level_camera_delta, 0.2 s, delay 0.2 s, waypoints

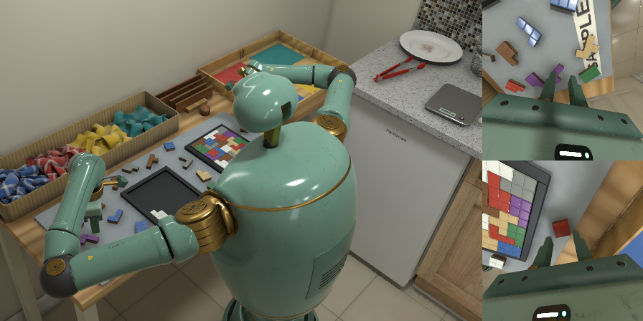R 129 1168 1515, 0 100 0, 8 0 100, 39. L -302 1126 959, 0 100 0, 25 0 -97, 24. Base. Camera 1215, 6 67 74, 100 -9 0

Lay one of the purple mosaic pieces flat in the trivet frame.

R500500500500500499500 L493511503499519500500 B500500500
